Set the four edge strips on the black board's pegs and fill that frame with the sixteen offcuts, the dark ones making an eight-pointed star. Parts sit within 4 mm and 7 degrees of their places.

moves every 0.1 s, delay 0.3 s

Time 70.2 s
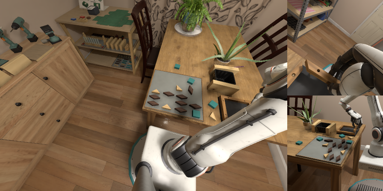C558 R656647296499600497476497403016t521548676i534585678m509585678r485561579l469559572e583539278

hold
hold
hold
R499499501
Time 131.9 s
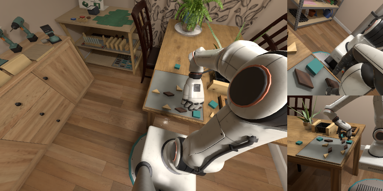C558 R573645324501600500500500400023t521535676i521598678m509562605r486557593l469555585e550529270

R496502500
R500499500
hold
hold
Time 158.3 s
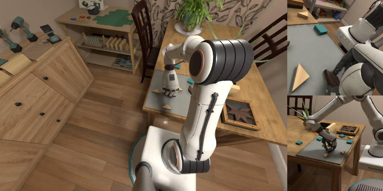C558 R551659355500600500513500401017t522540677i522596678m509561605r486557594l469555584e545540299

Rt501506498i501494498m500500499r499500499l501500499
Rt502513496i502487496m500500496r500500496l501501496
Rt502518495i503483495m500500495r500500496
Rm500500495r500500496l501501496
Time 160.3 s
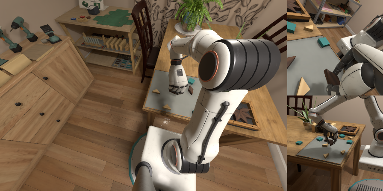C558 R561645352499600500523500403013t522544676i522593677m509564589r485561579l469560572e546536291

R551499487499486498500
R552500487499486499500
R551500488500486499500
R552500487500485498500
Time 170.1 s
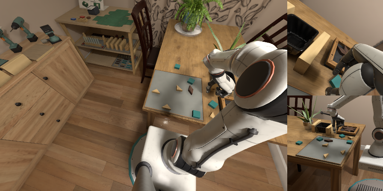C558 R622645349502600500594498465023t521535677i522597678m509562606r486557594l470556584e554530273

R457503518500502502500
R467507514500502502500
R477509510
R489507504
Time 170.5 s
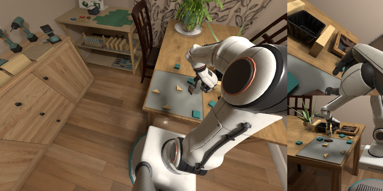C558 R603645357502600500592498462023t521535677i522597678m509562606r486557594l470556584e551531278

hold
hold
hold
hold
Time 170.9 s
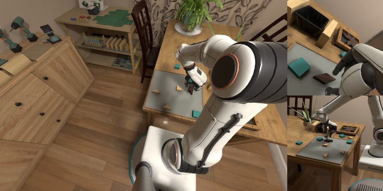C558 R590649363501600500591499460023t521535677i522597678m509562606r486557594l470556584e549532283

hold
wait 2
R507503500
R513506501500501500500
R513510502
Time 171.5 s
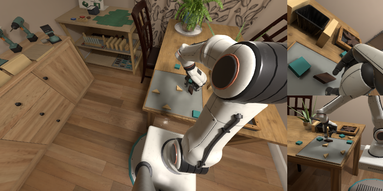C558 R590649363500600500592500460023t521535677i522597678m509562606r486557594l470556584e549532283

R509512501
R505513500
R502511499
R500509499
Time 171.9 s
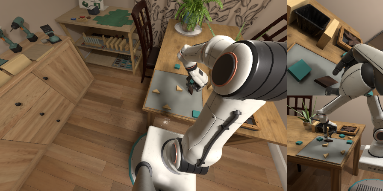C558 R593651363500600500591500459023t521535677i522597678m509562606r486557594l470556584e550533285

R500508500
R500504500
hold
R500499499
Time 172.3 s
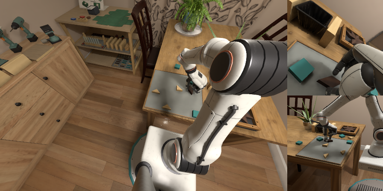C558 R595657364500600500591500459023t521535677i522597678m509562606r486557594l470556584e551534288

Rt500504500i500496500
Rt500507500i500494500
Ri500494500
Rt500505500i500493500
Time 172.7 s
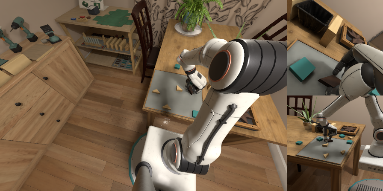C558 R595658364500600500591500459023t521535677i522597678m509562606r486557594l470556584e551535289

Rt500503499i500495498m500500499
Rt501510497i501488496m500500496r500500497l501500497
Rt501518495i502483494m500499495r500500496
Rt502520495i503483495m500500495r500500496l501501496
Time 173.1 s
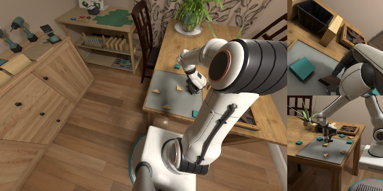C558 R595658364500600500591500459015t521540677i522592679m509561606r486557594l470556584e551535289

R500498499i503483495m500500495r500500496l501501496
R501493499m500500496r500500496
R501487499m500500496r500501496l500501497
R501478499m500500496r500501496l500501497
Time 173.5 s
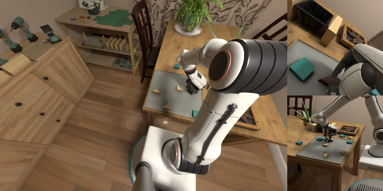C558 R595658364500600500591500459013t521541677i522590678m509561601r486557590l470556581e551535289

R501473499m500500496r500501496l500501497
R501481499m500500496r499501496l500501497
Rm500501496l500501497
R500500500r499502498l500501498
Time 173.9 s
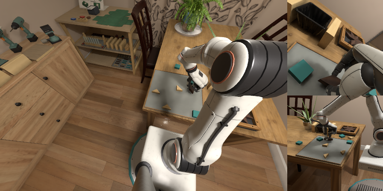C558 R595653364500600500591500459013t521541677i522590678m509562595r486558585l470558576e551533286

R500499500m500502498r500502498
R502498499
R509494495500499500500
R518490490
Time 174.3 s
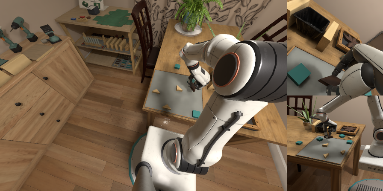C558 R595648364500600500591500459014t521541677i522590678m509563590r486559581l469559573e551533284

R529492483500498500500
R539496477500498500500
R544499474500498500500
R546500475500497499500
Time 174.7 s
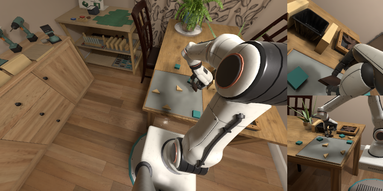C558 R599646362500600500592500460014t521541677i522590678m509564589r486560580l469559572e551532281

R548499475500497499500
R548499475500498499500
R548499475501498499500
R545499476501498499500
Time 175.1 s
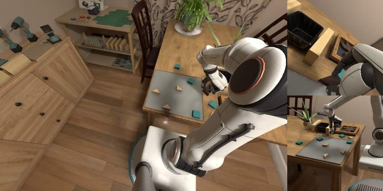C558 R618645352499600500593501464014t521541677i522590678m509564589r486560580l469559572e554530275

R546499475503498499500
R546499475505498499500
R546500475505498500500
R542502478505498500500
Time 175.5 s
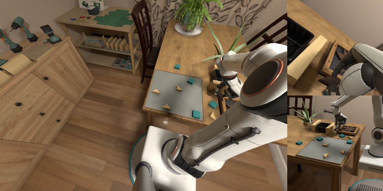C558 R638645342498600500594502467014t521541677i522590678m509564589r486560580l469559572e558530271

R532506483503498499500
R520508489
R509505495501500498500
hold
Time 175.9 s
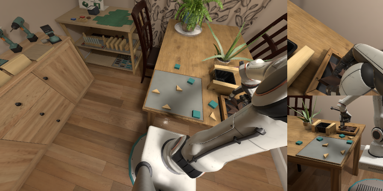C558 R657646332496600507596506471014t521541677i522590678m509564589r486560580l469559572e562530269

hold
hold
hold
hold
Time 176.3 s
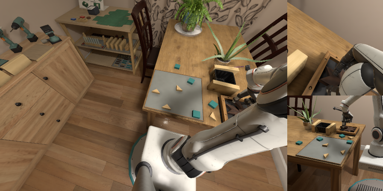C558 R663648329496600509596506472014t521541677i522590678m509564589r486560580l469559572e565530269

hold
R499500500
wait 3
R499501500
R499503500501499501500
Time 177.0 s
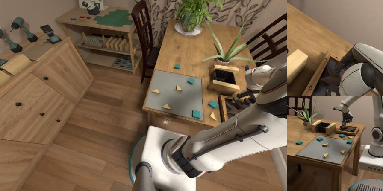C558 R663648329497600509596505472014t521541677i522590678m509564589r486560580l469559572e564530269

R499504500
R499503499t503520494i502483495r499501499
R499501498
R500500496
R500499495
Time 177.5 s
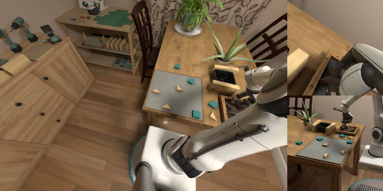C558 R662650329496599510596506473014t521541677i522590678m509564589r486560580l469559572e565530269

R500500496499500499500
R499500499497500499500
R499501501495501499500
R499501502495501499500
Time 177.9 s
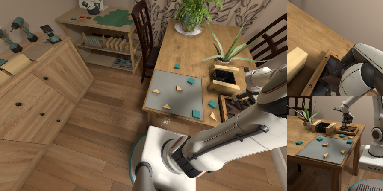C558 R662650328496599510596506473014t522542676i522591678m509564589r485561579l469559572e565530269

R499501503495500500500t501518495
hold
hold
hold
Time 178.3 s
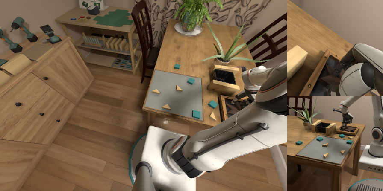C558 R662651328498600504596503472014t522542676i522591678m509564589r485561579l469559572e566531271

Rt501514496i502486496
Rt500505499i500495499
Rt500499500i500501500
Rt500499500i500501500
Rt500499500i500502500
Rt500498500i500502500
Rt500497500i500504500
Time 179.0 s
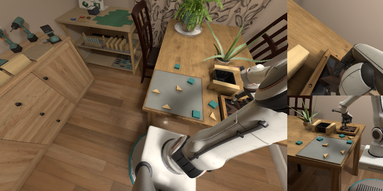C558 R662651328497600501596503472017t522540677i522592678m509564589r485561579l469559572e566531272

hold
Ri500503500
hold
hold
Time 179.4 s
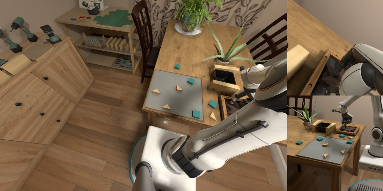C558 R662651328497600501596503472020t522538677i522594678m509564589r485561579l469559572e566531272

hold
R499496507499500498500
R499493516498500497500
R503494525m500499506r500498505l501498504
R508499528i500499500m500499508l500498504
R512503520m500500508r501496506l501497508
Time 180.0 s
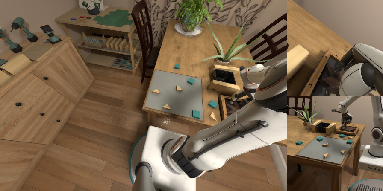C558 R662650329498600501596502472022t522537677i522597678m509564589r485561579l469559572e566531272

R512503508m500500504r500499507l500499505
R508502499m500500503r500500506l500500504
R503501496m500500503r500501505l501500502
R501500496m500500503r500500503l501500502
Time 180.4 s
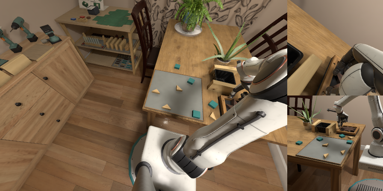C558 R665650339500600499596500472022t522537677i522597678m509563597r486558585l469557577e571534279

R500499497m500500503r500500503l501500502
R500499497i499500500m500500503l500500502
Rm500500503
R499499498l501499501
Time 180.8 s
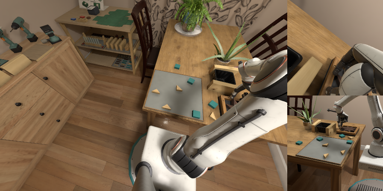C558 R668651339500600499596500472022t522537677i522597678m509563601r486557592l469556582e572535279

Rm499499502
hold
Rm500500501
hold
